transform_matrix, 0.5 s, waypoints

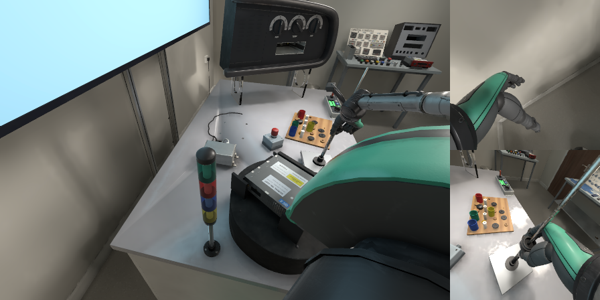R 278 -830 970, 31 -6 -95, -19 -98 0, 7, tips 14 40 123, 23 62 124, 6 61 125, -10 43 56, -22 42 51. L 450 277 947, -1 0 -100, -82 -57 1, 96, tips 15 12 123, 21 -106 124, 4 -106 125, -13 -107 122, -28 -104 102. Base. Head -42 38. Camera 82 -62 1412, 56 -53 -64, -67 -74 2
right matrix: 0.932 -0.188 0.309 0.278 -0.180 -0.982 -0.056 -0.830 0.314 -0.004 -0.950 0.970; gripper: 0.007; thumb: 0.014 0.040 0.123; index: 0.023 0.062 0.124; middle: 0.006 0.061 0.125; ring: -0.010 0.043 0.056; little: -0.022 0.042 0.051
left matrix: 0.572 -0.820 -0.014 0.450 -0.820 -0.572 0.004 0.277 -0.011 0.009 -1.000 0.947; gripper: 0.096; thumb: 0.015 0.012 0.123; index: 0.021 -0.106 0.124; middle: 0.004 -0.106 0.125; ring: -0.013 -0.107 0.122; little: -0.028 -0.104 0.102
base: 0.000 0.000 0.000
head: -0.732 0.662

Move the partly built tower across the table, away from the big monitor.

right matrix: 0.932 -0.189 0.309 0.274 -0.180 -0.982 -0.059 -0.829 0.315 0.000 -0.949 0.973; gripper: 0.000; thumb: 0.019 0.068 0.109; index: 0.021 0.047 0.119; middle: 0.005 0.045 0.117; little: -0.021 0.041 0.052
left matrix: 0.572 -0.820 -0.012 0.449 -0.820 -0.572 0.001 0.280 -0.008 0.009 -1.000 0.947
